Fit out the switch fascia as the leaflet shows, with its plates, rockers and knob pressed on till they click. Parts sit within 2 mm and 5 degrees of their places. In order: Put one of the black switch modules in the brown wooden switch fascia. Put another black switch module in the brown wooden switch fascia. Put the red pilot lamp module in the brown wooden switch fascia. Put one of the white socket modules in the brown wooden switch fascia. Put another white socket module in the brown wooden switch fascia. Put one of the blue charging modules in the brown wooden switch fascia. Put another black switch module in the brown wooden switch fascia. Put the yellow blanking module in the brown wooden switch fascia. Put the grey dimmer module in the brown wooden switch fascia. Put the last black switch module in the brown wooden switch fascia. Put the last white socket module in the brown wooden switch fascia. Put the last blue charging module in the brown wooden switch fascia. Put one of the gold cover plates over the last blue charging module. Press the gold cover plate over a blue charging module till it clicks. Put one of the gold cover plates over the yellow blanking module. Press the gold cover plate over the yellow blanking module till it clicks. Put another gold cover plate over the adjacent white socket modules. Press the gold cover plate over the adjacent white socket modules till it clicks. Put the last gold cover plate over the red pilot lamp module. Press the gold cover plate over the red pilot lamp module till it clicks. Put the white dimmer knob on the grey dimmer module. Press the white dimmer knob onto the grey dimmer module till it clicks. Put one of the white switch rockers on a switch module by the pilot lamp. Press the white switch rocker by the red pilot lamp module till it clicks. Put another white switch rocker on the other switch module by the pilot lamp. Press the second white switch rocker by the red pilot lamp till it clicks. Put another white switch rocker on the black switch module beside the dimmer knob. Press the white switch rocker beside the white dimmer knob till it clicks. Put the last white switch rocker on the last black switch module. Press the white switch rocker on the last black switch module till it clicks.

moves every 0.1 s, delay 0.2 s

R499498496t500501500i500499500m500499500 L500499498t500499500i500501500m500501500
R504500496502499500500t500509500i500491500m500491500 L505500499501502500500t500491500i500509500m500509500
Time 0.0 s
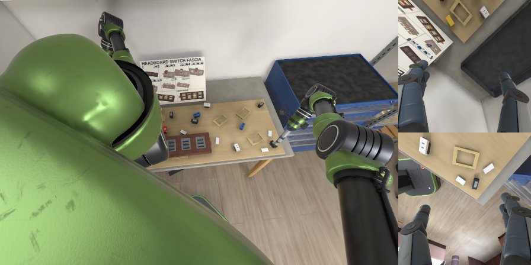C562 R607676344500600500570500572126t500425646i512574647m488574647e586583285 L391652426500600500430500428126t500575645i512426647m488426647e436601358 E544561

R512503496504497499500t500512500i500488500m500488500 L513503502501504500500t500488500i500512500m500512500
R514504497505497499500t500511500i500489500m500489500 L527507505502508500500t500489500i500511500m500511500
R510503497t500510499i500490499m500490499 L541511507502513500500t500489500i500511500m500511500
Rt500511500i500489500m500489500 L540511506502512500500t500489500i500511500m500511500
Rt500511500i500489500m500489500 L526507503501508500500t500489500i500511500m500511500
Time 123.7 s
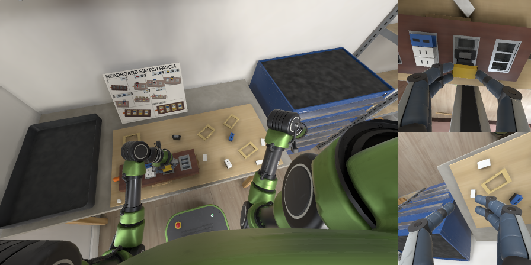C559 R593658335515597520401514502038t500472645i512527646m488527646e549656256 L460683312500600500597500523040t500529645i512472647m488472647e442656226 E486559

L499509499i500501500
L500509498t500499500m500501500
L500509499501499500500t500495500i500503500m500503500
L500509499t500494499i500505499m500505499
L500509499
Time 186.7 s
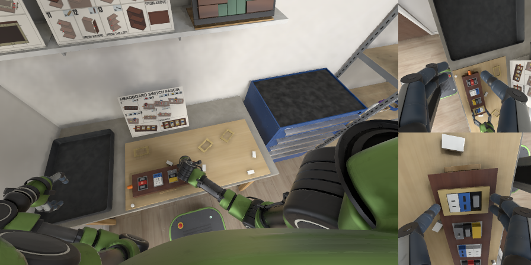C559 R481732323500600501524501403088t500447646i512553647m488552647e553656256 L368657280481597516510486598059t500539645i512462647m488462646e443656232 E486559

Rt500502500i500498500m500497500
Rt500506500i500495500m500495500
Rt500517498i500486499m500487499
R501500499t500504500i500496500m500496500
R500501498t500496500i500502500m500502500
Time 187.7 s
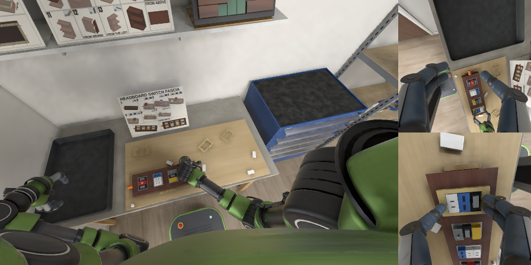C559 R481734323500600500524500403068t500457645i512542647m488542646e552656256 L368657280481597516510486598059t500539645i512462647m488462646e443656232 E486559

hold
Rt500498500
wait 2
R502497499t500489501i500509501m500509501
R503489501t500478499i500519500m500520500
R507481510500504500500t500471498i500528499m500526499
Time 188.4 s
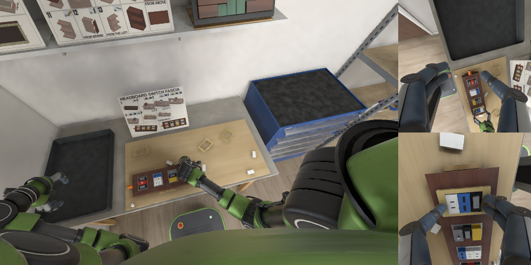C559 R481734323500600500524500403069t500457645i512543646m488543646e552656257 L368657280481597516510486598059t500539645i512462647m488462646e443656232 E486559

R513477520500509500500t500485499i500516499m500515499
R522482536501516500500t500497500i500505499m500505499
R530489549501523500500i500497500m500499500
R536496559500530500500m500498500
R538498564500534500500
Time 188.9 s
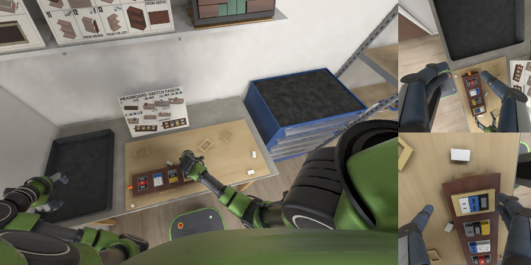C559 R486727331500600500512500401116t500433645i512566646m488565646e552656256 L368657280481597516510486598059t500539645i512462647m488462646e443656232 E486559

R540499566500537500500
R540500566501538499500
R538502562501535499500
R534507555501531499500
R526517542501525499500
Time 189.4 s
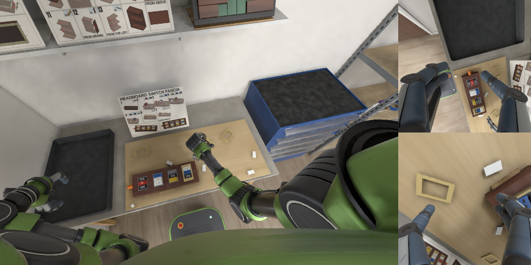C559 R502727358499600499462499407112t500434645i512564646m488564646e543655269 L368657280481597516510486598059t500539645i512462647m488462646e444656231 E486559

R518526528501519499500
R510528515501513499500
R505525506501508500500
R502516501500504500500
hold
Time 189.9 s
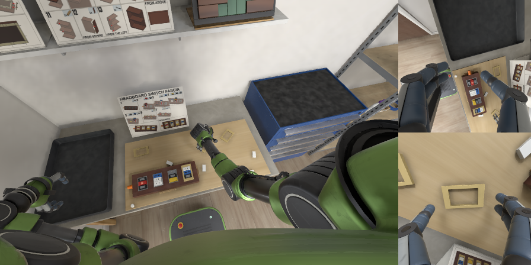C559 R511736372500600500435500424112t500434645i512564646m488564646e536650285 L368657279481597516510486598059t500539645i512462647m488462646e444656231 E486559

hold
hold
hold
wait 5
R500503499
R500507499501501500500
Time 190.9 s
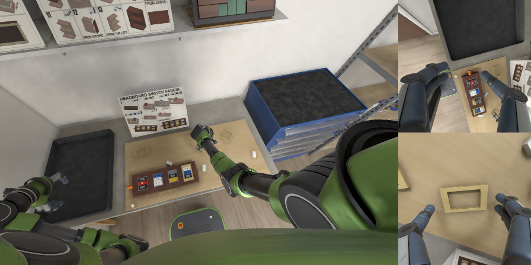C559 R511739373500600500434500425112t500434645i512564646m488564646e535649288 L368657279481597516510486598059t500539645i512462647m488462646e444656231 E486559

R499509499
R500510499
R501512499
R501513499
R501509499
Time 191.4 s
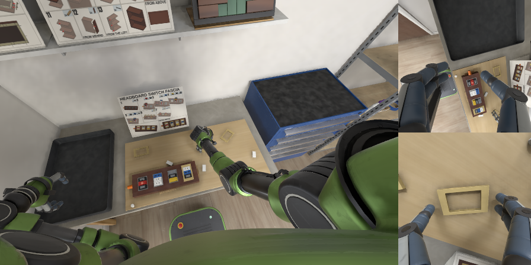C559 R511742373500600500433500426112t500434645i512564646m488564646e534649290 L368657279481597516510486598059t500539645i512462647m488462646e444656231 E486559

hold
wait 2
Rt500505500i500495500m500494500
Rt500506500i500494500
Rt500506500i500494500m500494500
Rt500506500i500494500m500494500
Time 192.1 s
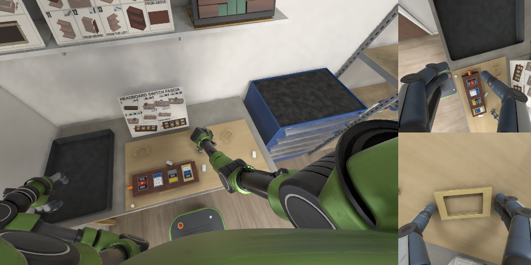C559 R511745373500600500433500426110t500435645i512563646m488563646e533648292 L368657279481597516510486598059t500539645i512462647m488462646e444656231 E486559

Rt500506500i500494500m500493500
Rt500503500i500494500m500493500
Rt500503501i500498501m500497501
R501500499t500507501i500496501m500495501
Rt500509501
Ri500495501
Rm500494501
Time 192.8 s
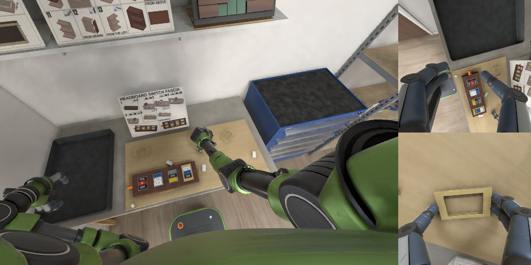C559 R511745373500600500433500426096t500443645i512556646m488556646e533648292 L368657279481597516510486598059t500539645i512462647m488462646e444656231 E486559

Rt500507501
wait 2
R500492499
R500483499500499500500
R499468498500496500500
R496458494500493500500
R489457485500489500500
R479464475500485500500
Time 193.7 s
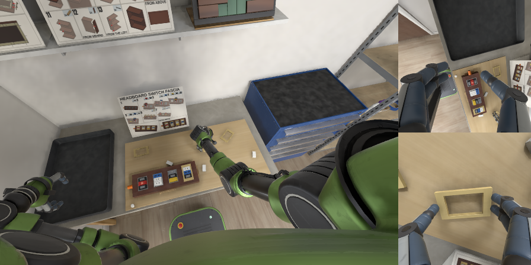C559 R510738372500600500435500424096t500443645i512556647m488556646e534649288 L368657279481597516510486598059t500539645i512462647m488462646e444656231 E486559

R467477462500480500500
R456488452500476500500
R450495444500472500500
R446498440500470500500
R445500439500468501500
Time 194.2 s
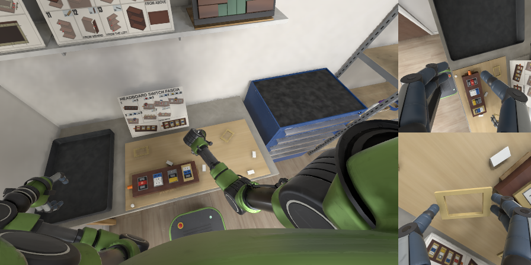C559 R498727359500600501457501410096t500443645i512556647m488556646e538653275 L368657279481597516510486598059t500539645i512462647m488462646e443656231 E486559

R445500439499468501500
R446500439499469501500
R447500439499472501500
R451501445499476501500
R458503452499481501500
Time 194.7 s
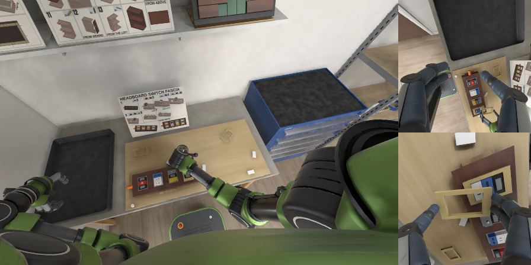C559 R474727334501600501501501400096t500443645i512556647m488556646e541655265 L368657280481597516510486598059t500539645i512462647m488462646e444656232 E486559

R470508465499488501500
R481511478499493501500
R490509489
hold
R500502498
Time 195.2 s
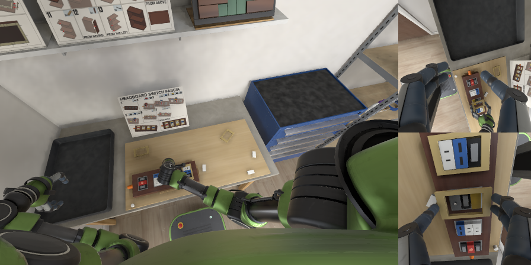C559 R460730318500600500523500403096t500443645i512556647m488556646e540655263 L368657280481597516510486598059t500539645i512462647m488462646e444656232 E486559

hold
hold
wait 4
R501499499
hold
R501500499501500500500
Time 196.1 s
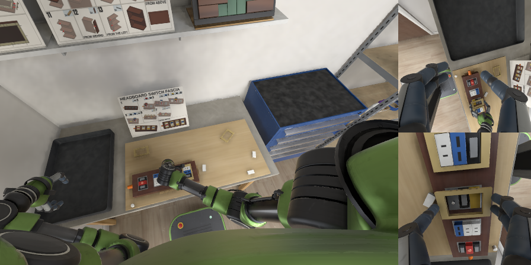C559 R459731318500600500523500403096t500443645i512556647m488556646e539655263 L368657280481597516510486598059t500539645i512462647m488462646e444656232 E486559

R502502499
R502504500
R502505500501500500500
R502506500
R502507499
R502507499
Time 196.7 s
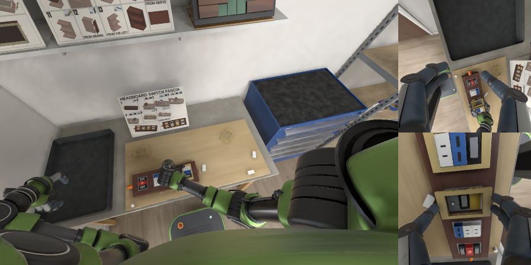C559 R459732318500600501523501403096t500443645i512556647m488556646e539655263 L368657280481597516510486598059t500539645i512462647m488462646e444656232 E486559

R501507499
R501506499
hold
hold
hold
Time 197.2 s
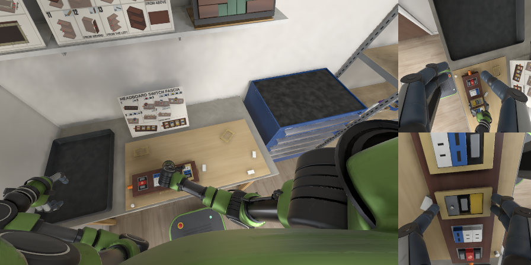C559 R460735318500600501523501403096t500443645i512556647m488556646e538655264 L368657280481597516510486598059t500539645i512462647m488462646e444656232 E486559

Rt500506500i500496500m500495500
Rt500502500i500498500m500498500
Rt500499500i500501500m500501500
Rt500498500i500502500m500502500
Rt500497500i500503500m500503500
Rt500496500i500504500m500504500
Ri500503500
hold
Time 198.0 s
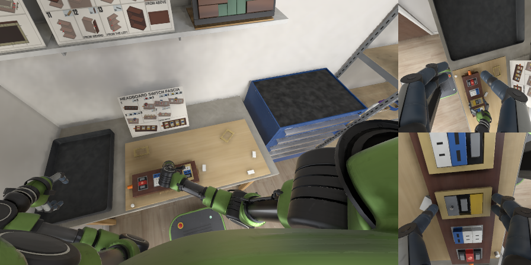C559 R460735318500600501523501403101t500440645i512558647m488558646e538655264 L368657280481597516510486598059t500539645i512462647m488462646e444656232 E486559

hold
R501497500
R501494500
R501491499
R501491499
R501494499
hold
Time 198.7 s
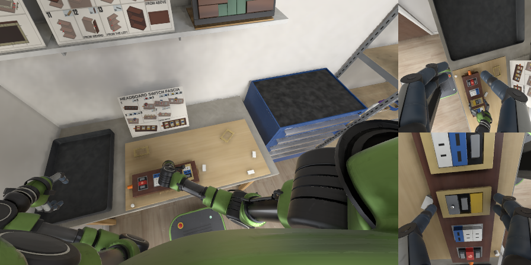C559 R460734318500600501523501403106t500438645i512560647m488561646e538655263 L368657280481597516510486598059t500539645i512462647m488462646e444656232 E486559

R501498499
hold
R501499499
hold
hold
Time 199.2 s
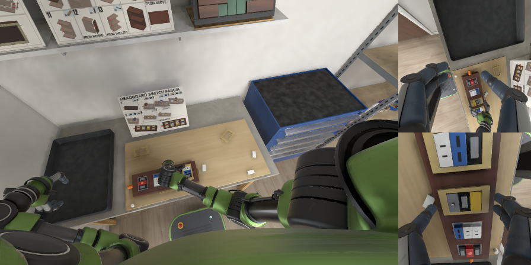C559 R459732318500600501523501403106t500438645i512560647m488561646e539655263 L368657280481597516510486598059t500539645i512462647m488462646e444656232 E486559

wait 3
Rt500509500i500493500m500492500
Rt500513500i500488500m500487500
R502499499t500513500i500488500m500487500
Rt500511500i500488500m500489500
Rt500508500i500495500m500494500
Rt500503500i500498500m500498500
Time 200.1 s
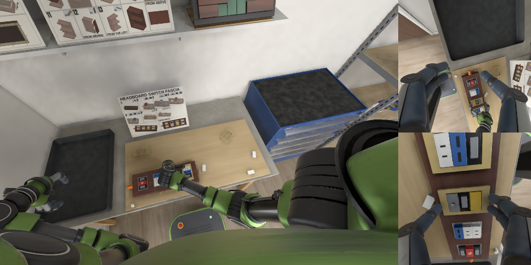C559 R460732318500600501523501403081t500450645i512549647m488548646e539655263 L368657280481597516510486598059t500539645i512462647m488462646e444656232 E486559

Rt500507500i500495500m500495500
Rt500501500i500498500m500498500
R501500500
R501501500t500498500
R501503500499500500500
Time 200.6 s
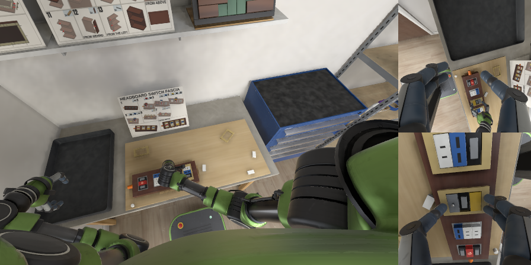C559 R460732318500600501523501403068t500458645i512543647m488542646e539655263 L368657280481597516510486598059t500539645i512462647m488462646e444656232 E486559

R501506499
R501507499
R501506499
R501506499
hold
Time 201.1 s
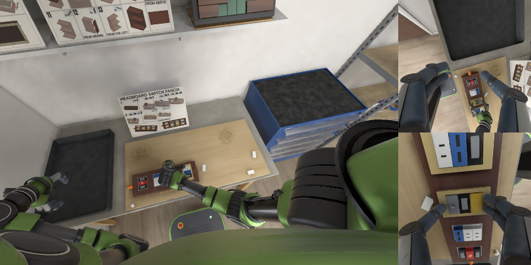C559 R460734318500600500523500403069t500457645i512543646m488542646e538655264 L368657280481597516510486598059t500539645i512462647m488462646e444656232 E486559

Rm500501501
Rt500499501
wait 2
R501499498
R501490498
R501477499t500498500
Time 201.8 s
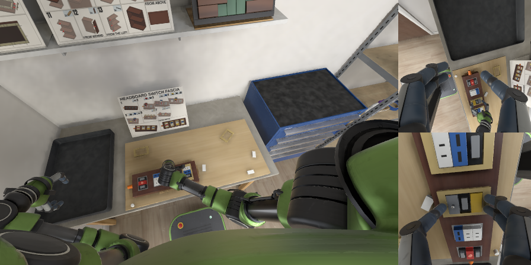C559 R459734318500600500523500403069t500457646i512543646m488543646e538655264 L368657280481597516510486598059t500539645i512462647m488462646e443656232 E486559

R501462500t500500499
R501450499
R501443498t500501500
R501445499
R501452499
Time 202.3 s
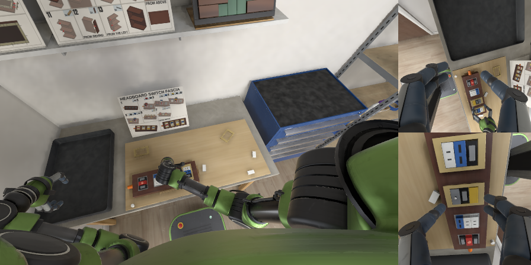C559 R460721318500600500523500403071t500456645i512543647m488543647e541655262 L368657280481597516510486598059t500539645i512462647m488462646e444656232 E486559

R501463499
R501474499
R501485499
hold
hold
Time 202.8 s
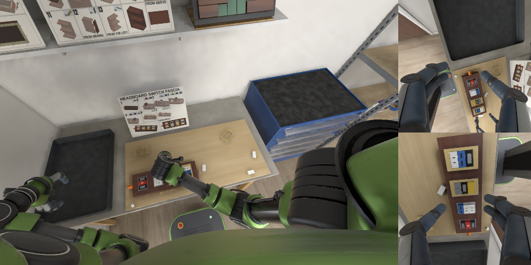C559 R460704318500600500523500403070t500456646i512543647m488543647e541655262 L368657280481597516510486598059t500539645i512462647m488462646e444656232 E486559

hold
hold
R501502500 L502501499
R501507499e501508500 L501507499e500508500
R501516499e501517500 L501516499e500517500
R502525499e501524500 L502525499e501524500
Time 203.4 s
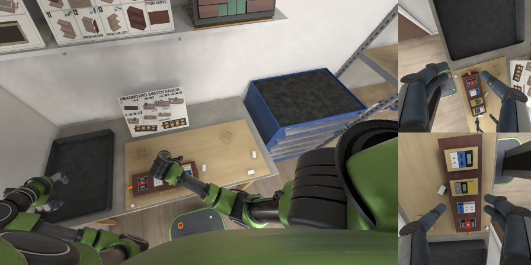C559 R460703318500600500523500403070t500456646i512543647m488543647e541655262 L368657280481597516510486598059t500539645i512462647m488462646e444656232 E486559

R502531499e501527500 L502531499e504526499
R501531499e501527500 L502531499e504527499
R501529499e501527500 L501529499e502527499
R501527499e500527500 L501526499e500527500
R501526499e500527500 L501525499e500527500
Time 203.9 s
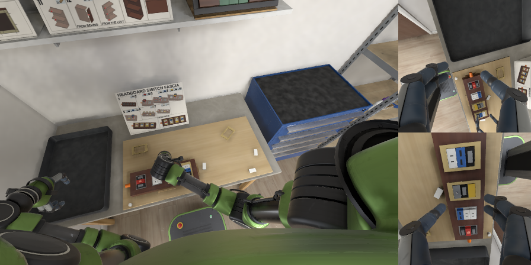C559 R460705318500600500523500403070t500456646i512543647m488543647e541654262 L368659280481597516510486598059t500539645i512462647m488462646e445655231 E486559

R501524499e500527500 L501523499e498527501
R501518499e500525500 L501517499e495525502
hold
L502503499
hold
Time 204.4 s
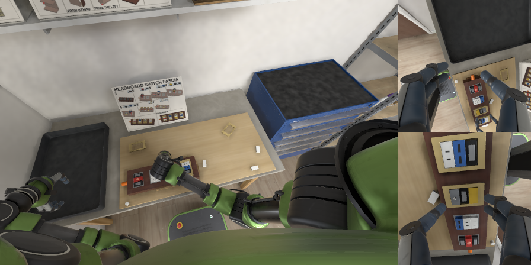C559 R460704318500600500523500403070t500456646i512543647m488543647e541654262 L368657280481597516510486598059t500539645i512462647m488462646e444655231 E486559

hold
R508497507500502501500 L504503504503504504500t500506500i500494500m500494500
R516494515500505501500 L506507510505511508500t500514500i500486500m500486500
R529489526501509501500 L511513519508520514500t500522500i500479500m500478500
R539485535501513501500 L514517526509529518500t500521500i500479500m500479500
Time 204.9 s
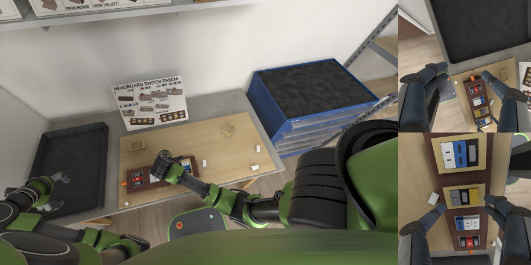C559 R461703319500600500522500402070t500456646i512543647m488543647e541655262 L369658281480596518513484598065t500542646i512459647m488460647e445656231 E486559

R550481542502518502500 L517520532509537522500i500486499
R557479545502522503500 L517522535508543524500
R563478543502525503500 L517522536506546526500
R566478540503528502500 L516522535504547527500
R569477536503530502500 L515521535501547529500
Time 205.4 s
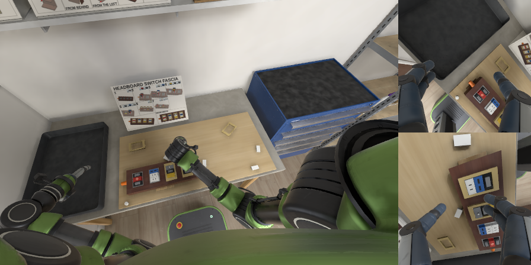C559 R479696335497600502499502400070t500456646i512543647m488543647e545656262 L374665293468585542561485578111t500565646i512437647m488437647e454655228 E486559

R571477532504531502500 L515521534498546530500
R574476527504532501500 L515520534495545531500
R576476522504532501500 L515520533492544532500
R577476517504533501500 L515519533490543532500
R578476513505533500500 L514518533488543533500
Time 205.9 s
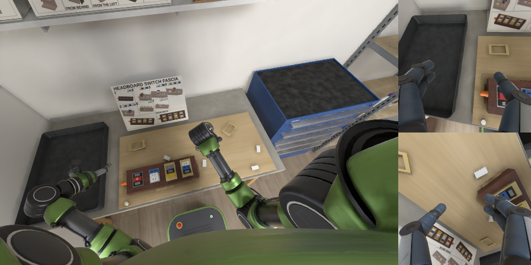C559 R508686349495600508456505410070t500456646i512543647m488543647e548656260 L380675309469572562595522522112t500565646i512436646m488436647e451655227 E486559

R578476507505533500500 L514518533486542533500
R578476502505533499500 L514518533484541533500
R578476496504533499500 L514518534482540532500
R578475491504532498500 L514518534480540531500
R577475485504531498500 L514518534479541530500
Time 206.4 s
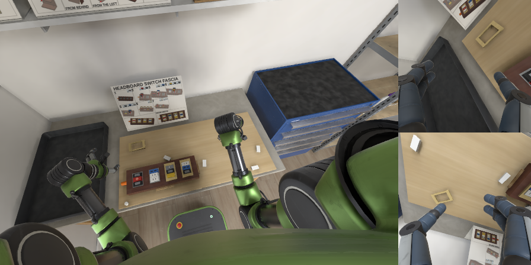C559 R541676354499599516420509441070t500456646i512543647m488543647e550656258 L386683323475571565568561459112t500565646i512436646m488436647e443656231 E486559

R576475480504530498500 L514518534478541529500
R574474475503528498500 L514518534477542527500
R571474470503525498500 L514517534476543524500
R563476469502522497500 L514517535476544522500
R554479469502518497500 L514518536475545519500
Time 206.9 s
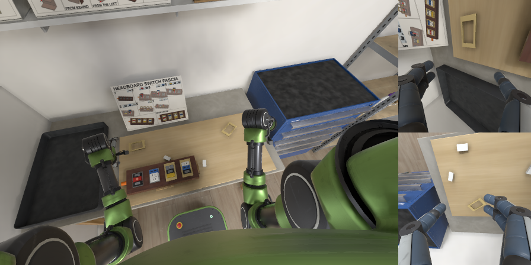C559 R573665346508598520403512481070t500456646i512543647m488543647e549656257 L391691338480581555501557418112t500565646i512436646m488436647e437655243 E486559

R541484474501512498500 L514519536475545516500
R530488480501508499500 L514521537474546513500
R517493488500504499500 L513525536474547509500
L512529533474546505500
L509533525475542501500
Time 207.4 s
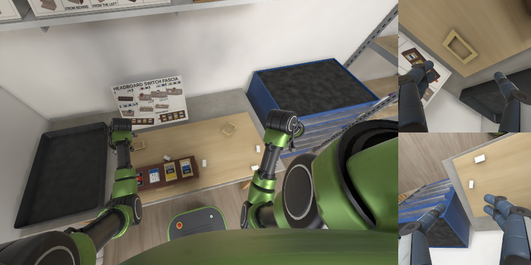C559 R592658336514597521401513501070t500456646i512543647m488543647e549656256 L397700353488594533435518426112t500565646i512436646m488436647e435651261 E486559

L506534516477536498500
L503530508483527497500
L501524503488517497500
R500499498 L500514499494509498500
hold
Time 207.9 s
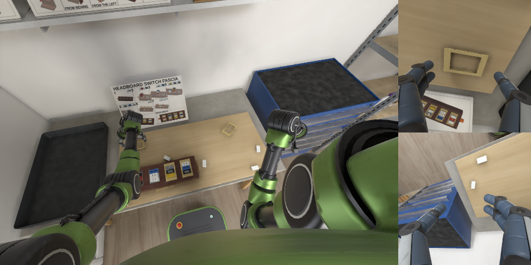C559 R593658335514597520401514502070t500456646i512543647m488543647e549656256 L401714361499600504405500468112t500565646i512436646m488436647e433641280 E486559

hold
L500500499
hold
hold
hold
hold
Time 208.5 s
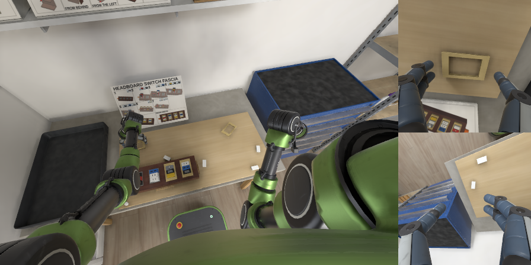C559 R593658335514597520401514502070t500456646i512543647m488543647e549656256 L401717362500600500404500473112t500565646i512436646m488436647e433639284 E486559

hold
R499499499
L499499499
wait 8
L500503499499500500500
L501507499
L501509499
